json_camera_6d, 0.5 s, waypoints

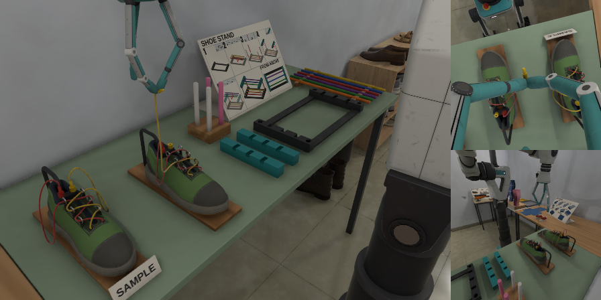R -125 -116 649, 7 90 42, -99 10 -4, 65, tips 0 -4 199, 5 3 199, -93 53 196. Camera 1419, 1 -84 -54
{"arm": {"position": [-0.125, -0.116, 0.649], "rotation": [0.076, 0.416, -0.906, -0.995, 0.096, -0.040], "gripper": 0.065, "thumb": [0.000, -0.004, 0.199], "index": [0.005, 0.003, 0.199], "middle": [-0.093, 0.053, 0.196]}}

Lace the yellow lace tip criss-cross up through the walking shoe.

{"arm": {"position": [-0.142, -0.077, 0.692], "rotation": [0.426, 0.447, -0.786, -0.904, 0.242, -0.352], "gripper": 0.064, "thumb": [0.000, 0.003, 0.197], "index": [-0.002, -0.007, 0.195], "middle": [-0.092, 0.053, 0.195]}}
